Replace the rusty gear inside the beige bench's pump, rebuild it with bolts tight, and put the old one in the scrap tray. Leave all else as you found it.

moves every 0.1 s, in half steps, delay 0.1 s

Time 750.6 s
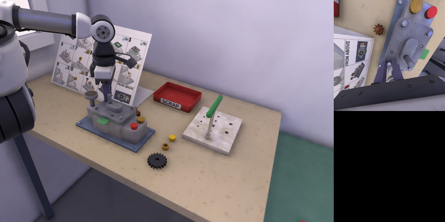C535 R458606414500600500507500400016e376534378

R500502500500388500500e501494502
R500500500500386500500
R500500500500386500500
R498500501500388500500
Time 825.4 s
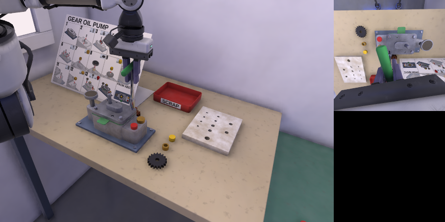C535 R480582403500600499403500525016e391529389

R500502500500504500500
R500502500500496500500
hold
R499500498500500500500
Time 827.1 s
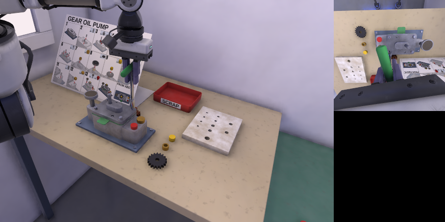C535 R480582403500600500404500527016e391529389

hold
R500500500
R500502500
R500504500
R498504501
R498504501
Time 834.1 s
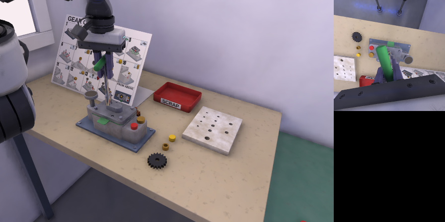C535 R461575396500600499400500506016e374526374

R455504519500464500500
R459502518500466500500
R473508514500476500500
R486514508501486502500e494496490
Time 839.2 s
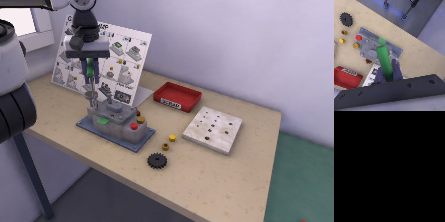C535 R451583401499600498403499476016e368529367

R500498500502516499500
R498498501500516500500
R498498501500516500500
R500498500500516500500
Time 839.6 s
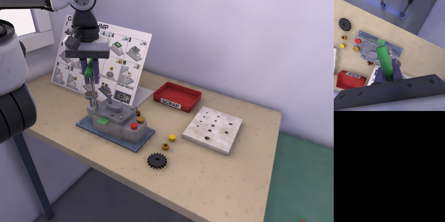C535 R451583401499600498401499486016e368530367

R500498500500516500500
R500498500500516500500
R499498498500516500500
R499498498500514500500
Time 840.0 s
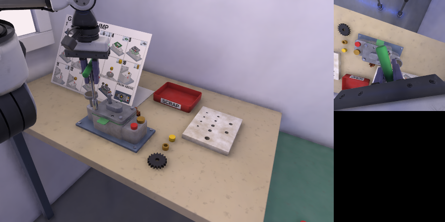C535 R451583401499600498400499496016e368531367

R500496500500512500500
hold
hold
hold
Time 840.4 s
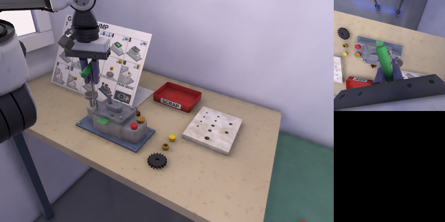C535 R451583400499600499400499503016e368532367

R500496500498510501500
R500496500500516500500
R498498501500520500500
R499498503500518500500
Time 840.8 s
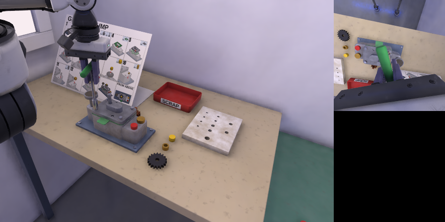C535 R451583400499600499400499508016e368532368

R499498503500512500500
hold
hold
R500498500500496500500
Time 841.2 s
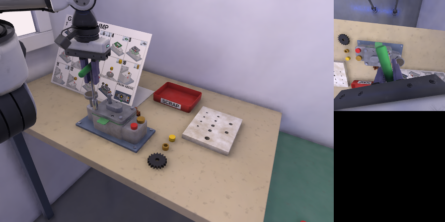C535 R451583400499600499401499515016e368533368

R500498500500488500500
R500494500
R498490501
R498488501
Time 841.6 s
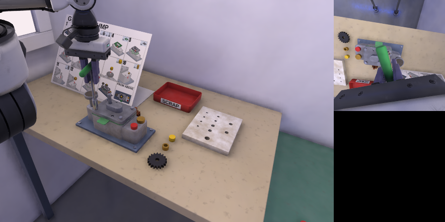C535 R451583401499600498401499510016e368532368

R499486503
R498486501
R500486500500498500500
R502486503500494500500
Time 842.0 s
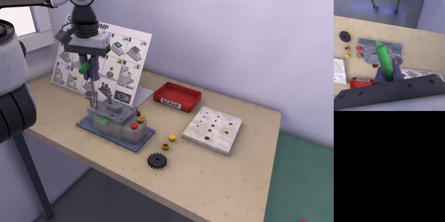C535 R451580401499600499400499510016e368531367

R506486510500490500500
R513492520500482500500
R519496531500474500500
R521500534500470500500
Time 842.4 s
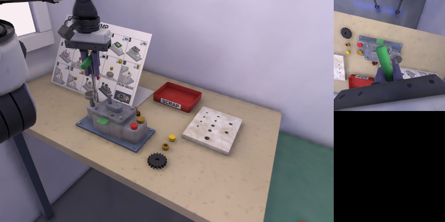C535 R452578403499600499400499503016e369529369

R519500535500468500500
R517500534500468500500
R516500533500470500500
R514502527500478500500
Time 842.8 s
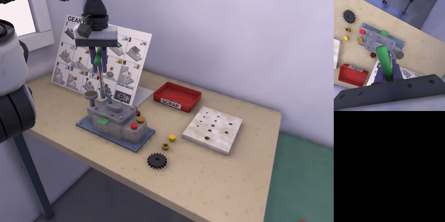C535 R456578410499600498402499480016e374527374

R512504519500484500500
R506506510502490499500
R504506502
R502506499
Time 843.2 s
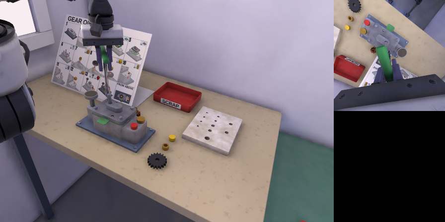C535 R458579414500600498405499468016e377526376

R502504499
R500504500
hold
hold
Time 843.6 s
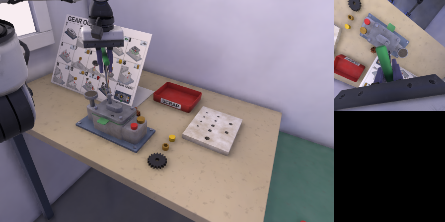C535 R458580414500600498405500468016e376527376

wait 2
R500502500
R499504498498500501500
R499504498
R500502500
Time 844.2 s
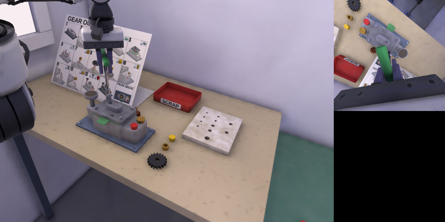C535 R458581414500600498405499468016e376527377

R500502500
R500502500
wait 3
R500500500
R498502501
R498504501500498500500
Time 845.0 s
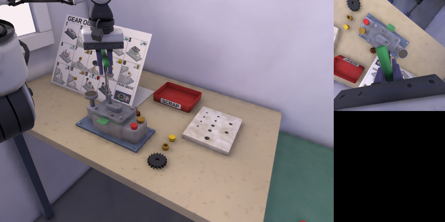C535 R458582414500600498405499468016e377527377

R498504501500496500500
R498504501501500502500
R499504503501506502500
R499504503501502502500
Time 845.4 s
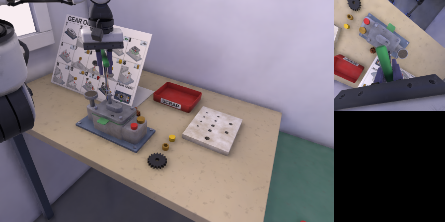C535 R458582414500600498406499467016e376527377

R499502503500494500500
R497502502500496500500
R497502502500502500500
R498502501
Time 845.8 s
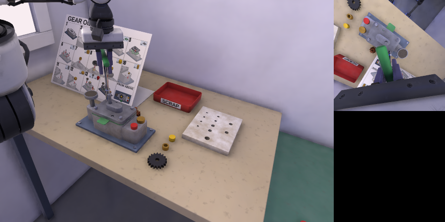C535 R458582414500600497406499467016e376527377

hold
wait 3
R500502500501498502500
R501502502501496502500
R501502502500502500500
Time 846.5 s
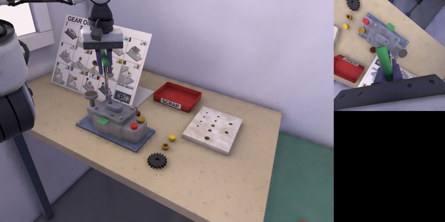C535 R458582415500600498405499467016e376527377

R501502502500508500500
R500502500500502500500
R502502499500494500500
hold
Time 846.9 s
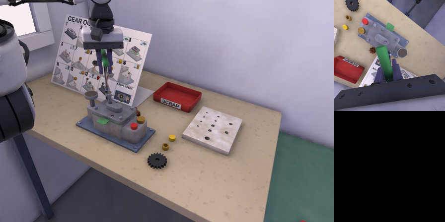C535 R458582415499600497405498470016e377527377

R502502499500502500500
hold
hold
hold
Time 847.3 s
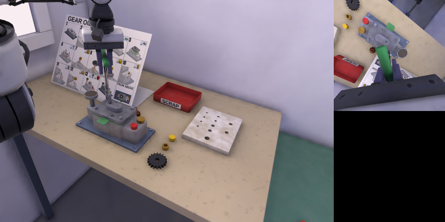C535 R458582415499600498405498468016e377527377

R503500501
R503500501499498498500
R501500502500496500500
R500500500502500499500
R500502500502506499500
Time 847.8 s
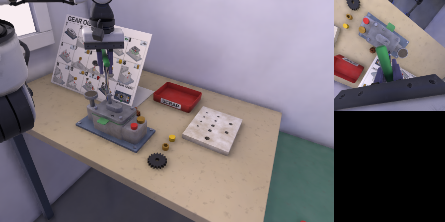C535 R458582415499600497406498467016e377527377

R500502500500502500500
R503502501500496500500
R503502501500498500500
R500502500499506498500
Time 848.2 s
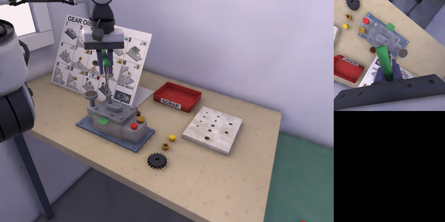C535 R458582415499600498406498467016e377527377

R500500500499504498500
R500500500500498500500
hold
hold
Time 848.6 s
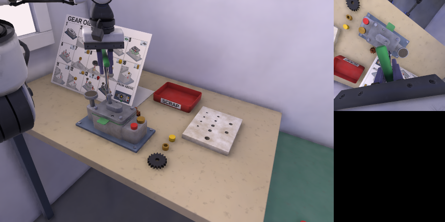C535 R458582415499600498405498468016e377527377

hold
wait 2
R499502498500498500500e498494497
R499502498500496500500
R501500497500500500500
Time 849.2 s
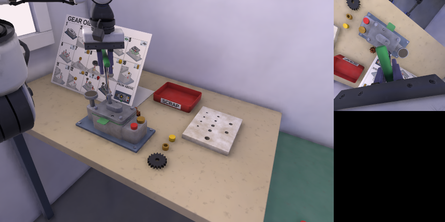C535 R458582415499600498406499467016e377527377

R501502497500506500500
R499502498499502498500
R500502500497496499500
R500502500497498499500
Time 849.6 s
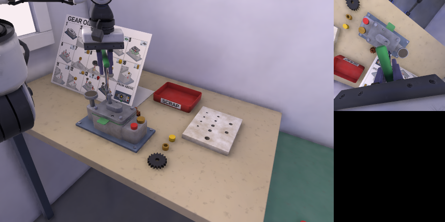C535 R458582414500600499405499468016e377526377

R501500502500506500500
R500498500
R500498500500500500500
R500500500500496500500
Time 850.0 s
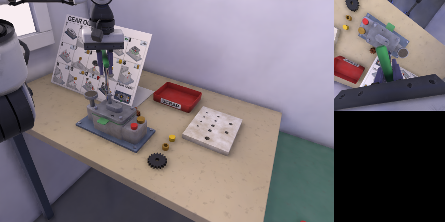C535 R458582414499600498405499470016e377527377

hold
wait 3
R500500500
R500502500
hold
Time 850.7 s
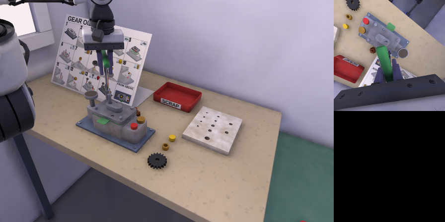C535 R458582414499600498405499468016e377527377

R500502500
R500502500
R500502500
hold
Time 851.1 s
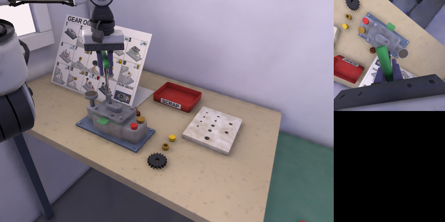C535 R458583414499600498405499468016e377527377

R500500500
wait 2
R500500500500506500500
R500500500500512500500
R500500500500514500500
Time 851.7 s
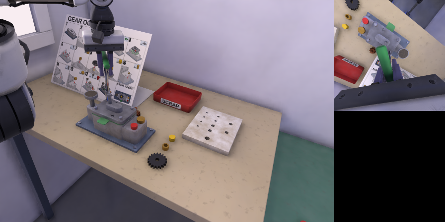C535 R458583414499600498405499469016e377527377

R499500498500514500500
R499500498500516500500
R502500499500516500500
R502500499498516501500
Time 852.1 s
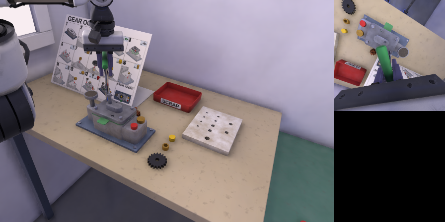C535 R458583414499600498402499479016e377528377

R502500499498516501500
R500500500499516498500
R500500500499516498500
R500500500499514498500
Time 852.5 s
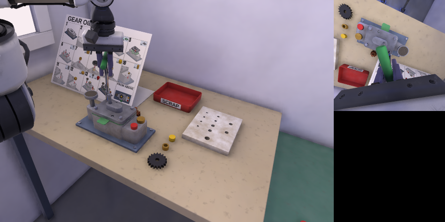C535 R458583414499600498401498489016e377529377

R500500500498512501500
R500498500498508501500
hold
hold
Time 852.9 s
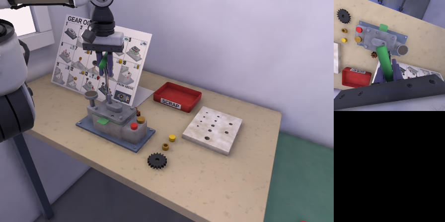C535 R458583414499600498400498496016e377529378

R501500502500508500500
R501500502500512500500
R501500502500514500500
R500500500500514500500
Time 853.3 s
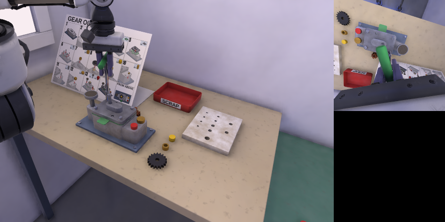C535 R458583414498600498400499500016e377530378

hold
hold
hold
R500500500500506500500
R500498500500508500500
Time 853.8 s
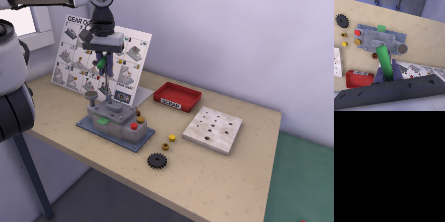C535 R458583414499600498400499505016e377530378

R500498500500510500500
R500498500498510501500
hold
hold
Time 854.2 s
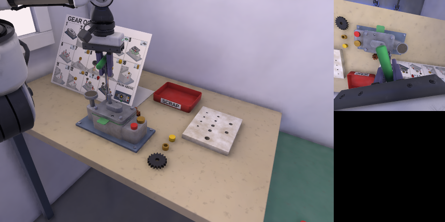C535 R458583414498600499400499509016e377530378

R500498500500504500500
hold
hold
R500500500500494500500
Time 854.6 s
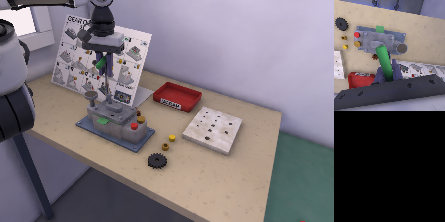C535 R458583414498600499401499510016e377530378

R502498499500488500500
R500496500500490500500
R500494500
R500490500499498498500
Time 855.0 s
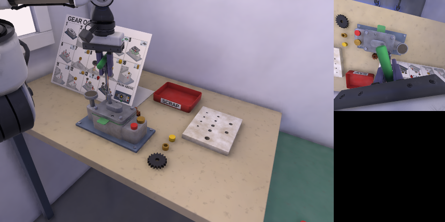C535 R458583414498600499400498505016e377530378

R500486500
R500484500
R500484500
R502480499
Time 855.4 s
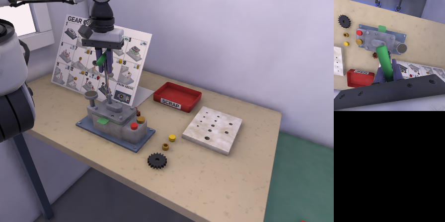C535 R458580414499600498400499504016e377529378

R507474496500502500500
R521478485500506500500
R536486475500510500500
R549492469500512500500
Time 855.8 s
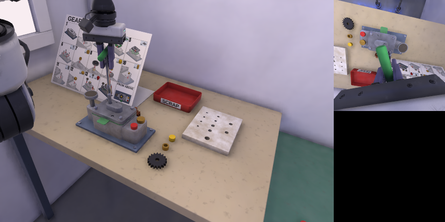C535 R461576412499600498400499507016e378527378

R555494468500514500500
R544496461500514500500
R530498453500514500500
R516500446500512500500
